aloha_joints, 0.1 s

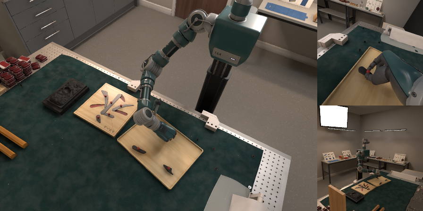R joints 34 29 -41 78 88 -87 -53, 454 -63 861, -39 10 -91, 7 99 8, 1, tips 15 35 125, 16 58 126, 7 44 65, -10 41 58, -21 41 53. Torso joints 782. Base. Camera 1005 107 1811, -56 -26 -78, -50 86 7
[0.596, 0.503, -0.708, 1.359, 1.543, -1.512, -0.922, 0.01, 0.015, 0.035, 0.125, 0.016, 0.058, 0.126, 0.007, 0.044, 0.065, -0.010, 0.041, 0.058, -0.021, 0.041, 0.053, 0.782, 0.000, 0.000, 0.000]

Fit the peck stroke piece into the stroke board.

[0.601, 0.510, -0.702, 1.383, 1.550, -1.522, -0.899, 0.00, 0.015, 0.043, 0.122, 0.017, 0.051, 0.123, 0.007, 0.045, 0.065, -0.010, 0.041, 0.058, -0.021, 0.041, 0.052, 0.782, 0.000, 0.000, 0.000]
